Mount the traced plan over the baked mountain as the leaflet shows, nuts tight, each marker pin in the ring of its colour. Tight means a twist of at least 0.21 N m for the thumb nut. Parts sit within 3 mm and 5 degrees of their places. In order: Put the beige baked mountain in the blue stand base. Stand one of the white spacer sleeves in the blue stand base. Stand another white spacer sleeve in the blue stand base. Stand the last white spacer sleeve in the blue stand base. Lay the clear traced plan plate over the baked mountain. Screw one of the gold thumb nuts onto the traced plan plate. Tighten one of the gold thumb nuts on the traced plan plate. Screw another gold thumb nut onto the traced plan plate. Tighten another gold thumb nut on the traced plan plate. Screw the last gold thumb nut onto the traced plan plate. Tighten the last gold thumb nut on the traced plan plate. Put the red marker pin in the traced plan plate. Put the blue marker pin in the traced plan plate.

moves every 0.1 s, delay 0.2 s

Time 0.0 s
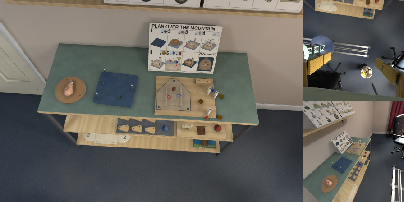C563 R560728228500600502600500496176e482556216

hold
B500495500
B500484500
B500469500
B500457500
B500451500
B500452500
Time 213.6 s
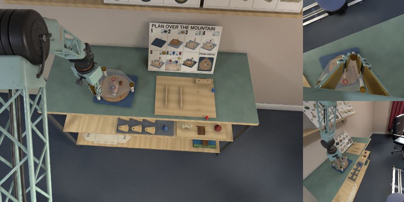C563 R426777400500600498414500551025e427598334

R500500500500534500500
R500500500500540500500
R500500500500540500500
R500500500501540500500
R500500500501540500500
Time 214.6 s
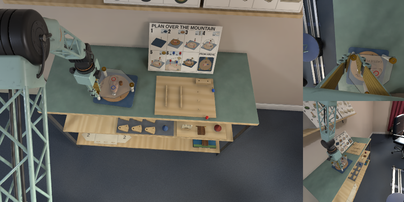C563 R424777403498600501534500594025e427598334

R500500500500540500500
R500500501500540500500
R500500501500540500500
R500500501501540500500
R500500501501540500500
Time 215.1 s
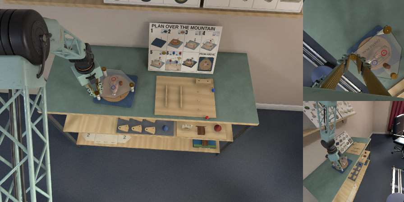C563 R426777405500600501593500536025e427598334

R500500501500541500500
R500500501500541500500
R500500501501540500500
R500500501501540500500
R500500501500540500500
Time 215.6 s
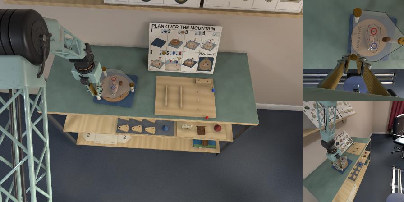C563 R428777405501600502594500467025e427598334

R501500501500540500500
R501500501501540500500
R501500501501540500500
R501500500501541500500
R501500500501541500500
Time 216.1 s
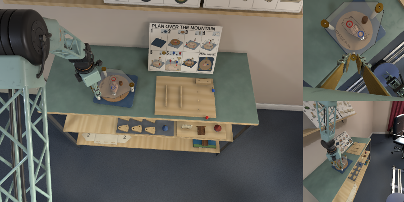C563 R430777403502600501537500407025e427598334

R501500500500540500500
R501500500500540500500
R501500500501540500500
R501500500501540500500
R501500500500540500500
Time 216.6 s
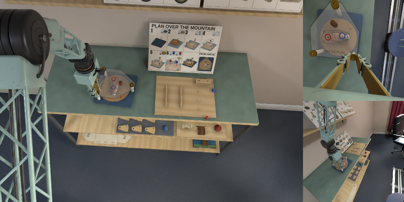C563 R430777402502600499468500405025e427598334

R501500500500540500500
R501500500500540500504
R501500500500540500500
R500500500500539500500
R500500500500525500500
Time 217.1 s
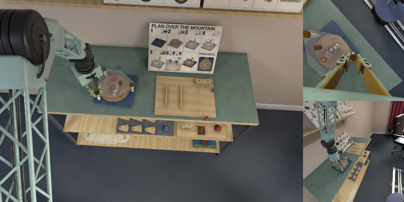C563 R428777400501600498411500455025e427598334

hold
R501500500500501500500
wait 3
R500500500500500500514
R500500500500500500509
hold
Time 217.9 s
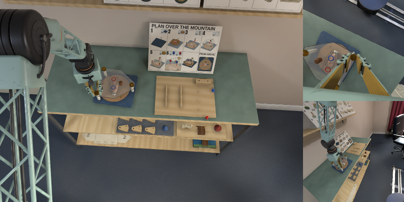C563 R428777400501600498403500476025e427598334

hold
hold
hold
R500500500500492500500
R500500500500476500500
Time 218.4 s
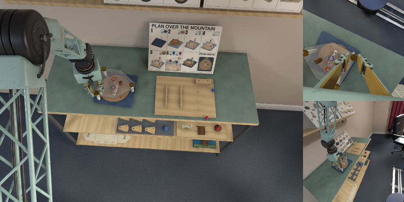C563 R428777400501600498403500474034e427598334

R500500500500464500500
R500500500500460500500
R500499500500460500500
R500499500500461500500
R500500500500461500500
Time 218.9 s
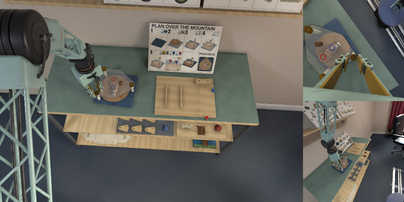C563 R429777401502600499436500423034e427598334

R500501500500461500500
R500501500500461500500
R500500500500461500500
R500500500500461500500
R500500500500462500500
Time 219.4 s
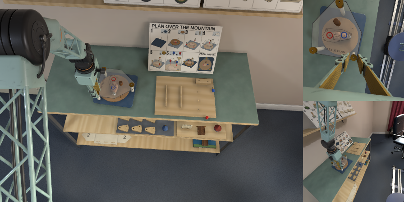C563 R430777403502600500506500400034e427598334

R500500500500462500500
R500500500500461500500
R500500500500461500500
R500500500500461500500
R500500500500461500500
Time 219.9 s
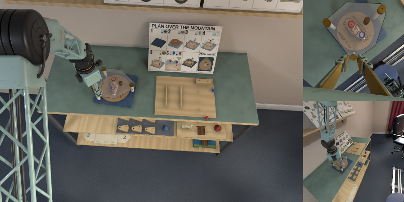C563 R429777405501600502573500431034e427598334

R500500500500461499500
R500500500500461499500
R500500500500461500500
R500500500500461500500
R500500500500461500500
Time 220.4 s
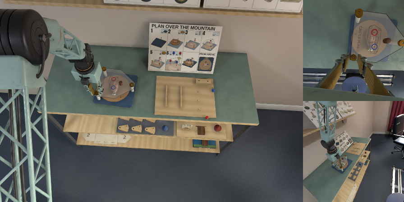C563 R427777405500600502600500500034e427598334

R500499500500461500500
R501499500500462500500
R500500500500462500500
R499501500500461500500
R500500500500461499500
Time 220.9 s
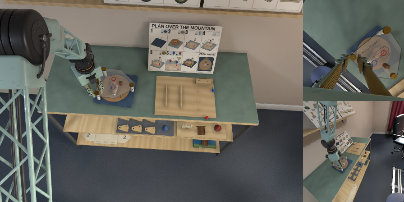C563 R425777405499600502573500569034e427598334

R500500500500461499500
R499500500499461500500
R500500500499461500500
R500500500500460500500
R500500500500467500500
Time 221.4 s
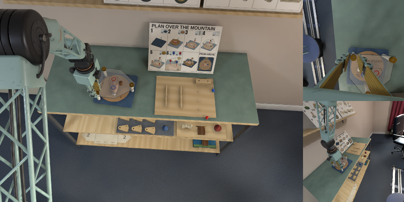C563 R424777403498600500506500600034e427598334

R500500500500484500500
hold
hold
hold
R500500500500500500481
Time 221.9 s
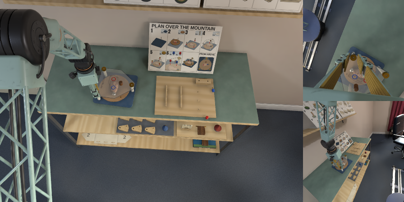C563 R424777402499600500476500597034e427598334

hold
hold
hold
hold
hold
R500500501500508500500
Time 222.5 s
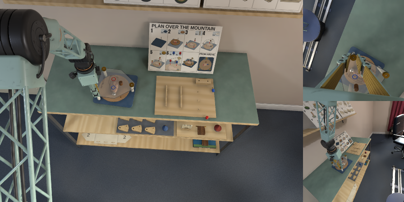C563 R424777402499600499475500597025e427598334

R500500501500524500500
R500500501500536500500
R500500501501540500500
R500500500501540500500
R500500500500540500500
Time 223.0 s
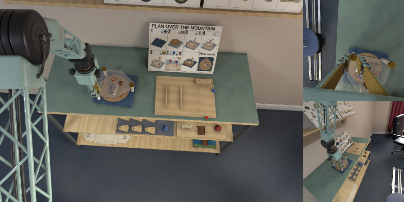C563 R424777403499600500522500597025e427598334

R500500500500540500500
R500500500501540500500
R500500500501540500500
R500500500500540500500
R500500500500540500500
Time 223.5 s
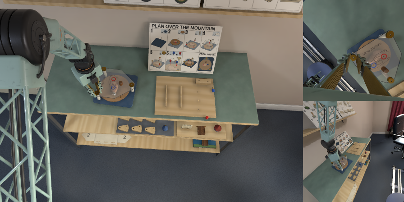C563 R425777405499600502584500554025e427598334

R500500500500540500500
R500500500500540500500
R500500500500540500500
R500500500500540500500
R500500500500540500500
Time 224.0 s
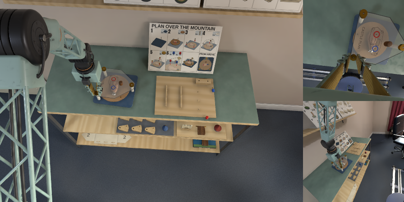C563 R428777405501600502596500472025e427598334

R500500500500539500500
R500500500501539500500
R500500500501540500500
R500500500500540500500
R500500500500540501500
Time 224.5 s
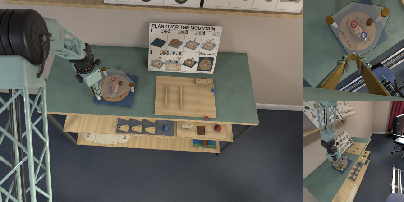C563 R430777404503600501549500413025e427598334

R500500500500540501500
R500500500500540500500
R500500500500535500500
R500500500500527500500
R500500500500523500500
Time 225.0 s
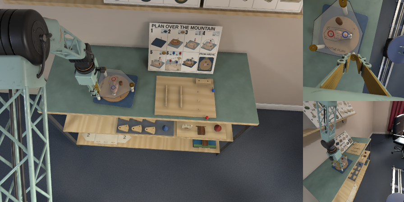C563 R430777402502600500485500401025e427598334

R500500500500522500500
R500500500500519500500
R500500500500498500500
hold
hold
